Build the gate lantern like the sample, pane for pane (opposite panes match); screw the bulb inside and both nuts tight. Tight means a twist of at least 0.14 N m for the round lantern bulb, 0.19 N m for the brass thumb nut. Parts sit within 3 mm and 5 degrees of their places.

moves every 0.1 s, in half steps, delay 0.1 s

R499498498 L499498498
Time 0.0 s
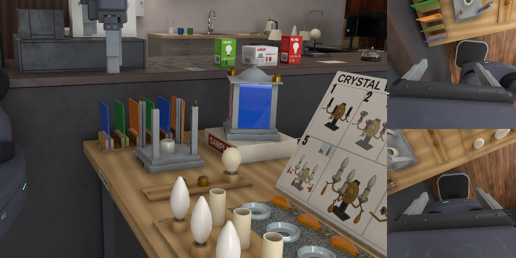C515 R462528452499600501513501401110e426464383 L433516531500600501513501401110e356462517

B505498500
B516492500
R501500497 L501500497 B531484500
B542479500
B547476500
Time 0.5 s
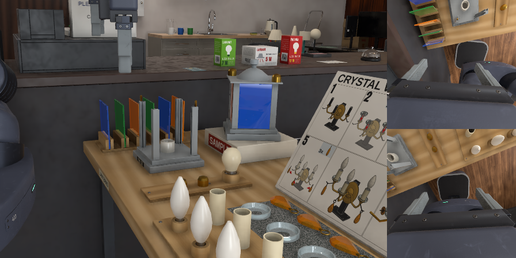C515 R473528448500600501513501401110e438464379 L443516527500600500513500401110e368462513

B543478500
B535483500
B520491500
hold
hold
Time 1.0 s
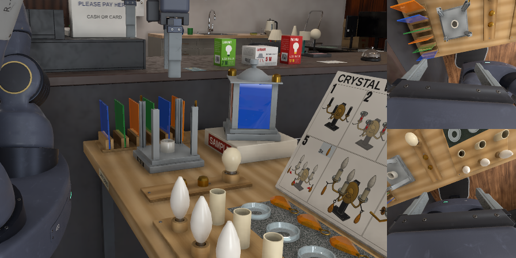C515 R490528442499600501512501401110e452464373 L460516521499600501513501401110e382462508

hold
hold
hold
R499500498
hold
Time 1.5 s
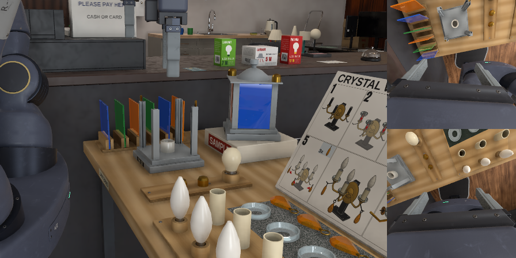C515 R489528442499600501513501401110e453464374 L459516521500600500513501401110e383462508

hold
hold
R492500481 L520516487500488500460
R483500461 L544534473500476500460
R475498442 L569554456500462500460
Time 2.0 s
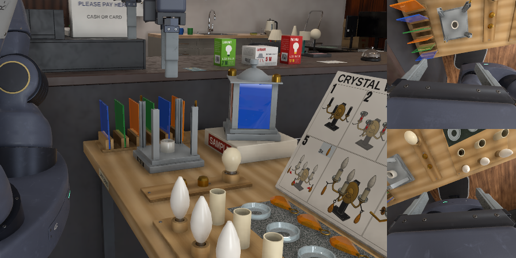C515 R488528441499600500513501401110e452464373 L462518520500600500518500402110e384462508

R471498435 L584564449500454500500
R475498442 L590572444502450499500
R481498457 L595578444501448497471
R489498476 L595578444501448497500
L594574446499448498500
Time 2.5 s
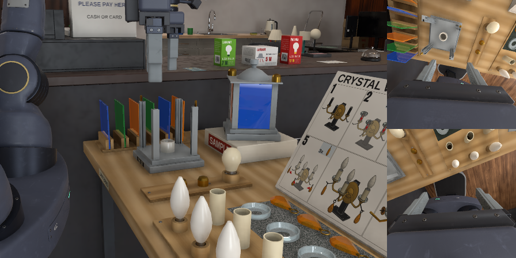C515 R482528428500600501513501401110e440461363 L484536507499600501556501417070e405460512

L594572446499448498500
L596572445501446497500
L594570446501448497500
L594572446501448497500
L589574450501452497500
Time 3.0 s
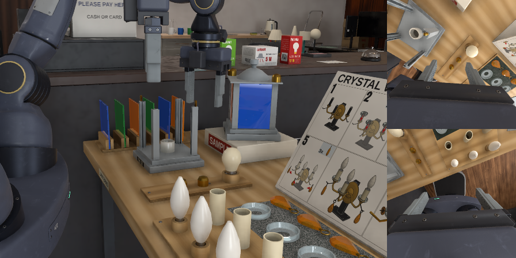C515 R482528427499600501513501401110e439461362 L508555492499600500587501451066e435466510

L576572456501458497500
L550564471501472497500
L523556484501486497500
L505530497
L500510500
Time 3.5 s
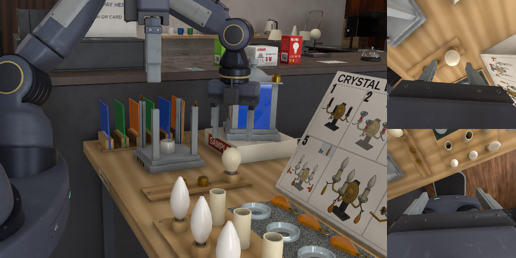C515 R482528427499600501513501401110e439461362 L522572484499600501597501475066e455475503

hold
L498498501500500500500
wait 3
R497498499 L497496499
hold
hold
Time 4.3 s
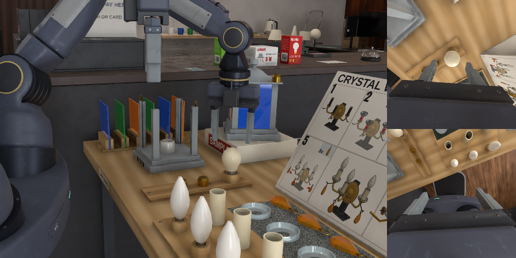C515 R482528427499600501513501401110e439461362 L522572484499600501597501475066e455476503

hold
L500526500
L500554500
L497568499
L499560498
L499536498
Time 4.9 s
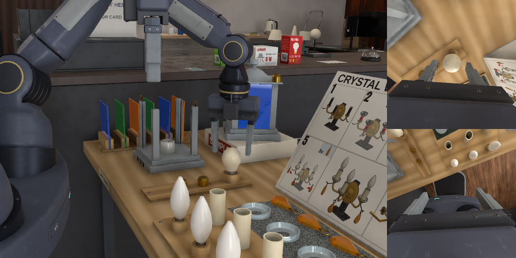C515 R482528427499600501513501401110e439461362 L522582484499600500597501475066e460480502

hold
L498498501499500498500
L498496501499500498473
hold
hold
